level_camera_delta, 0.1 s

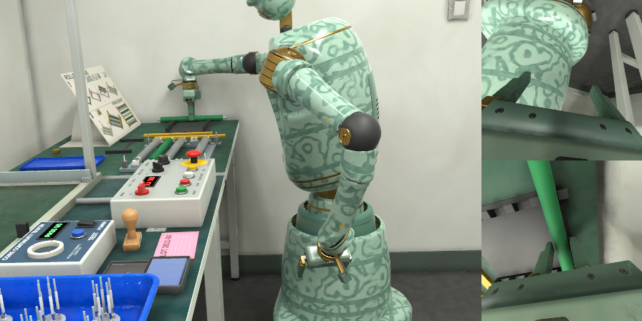R -227 373 2199, 0 100 0, 5 0 100, 30. L 197 680 1334, -9 78 63, -99 1 -15, 110. Base. Camera 1165, -1 25 97, 100 4 0

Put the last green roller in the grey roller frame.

R500500499500500500485 L500500500 B500500500
